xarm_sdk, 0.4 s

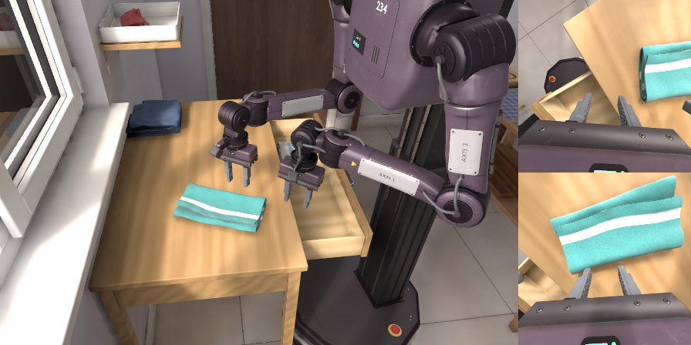R 413 -107 841, 0 7 -100, 73 -68 -5, 46. L 278 22 844, 7 0 -100, 73 -68 5, 46. Base. Camera 588 738 1577, -21 -74 -64, -96 27 0
right.set_servo_cartesian([412.7, -106.6, 841.3, -177.2, -2.7, 47.0])
right.set_gripper_position(358)
left.set_servo_cartesian([277.8, 22.4, 843.6, 177.3, -2.7, 46.9])
left.set_gripper_position(357)
base.move(0.0, 0.0, 0.0)

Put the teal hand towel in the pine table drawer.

right.set_servo_cartesian([471.5, -114.5, 840.2, -176.8, -3.0, 50.3])
right.set_gripper_position(389)
left.set_servo_cartesian([326.4, 2.6, 841.9, 177.0, -2.7, 50.7])
left.set_gripper_position(388)
base.move(0.1, 0.2, 0.0)
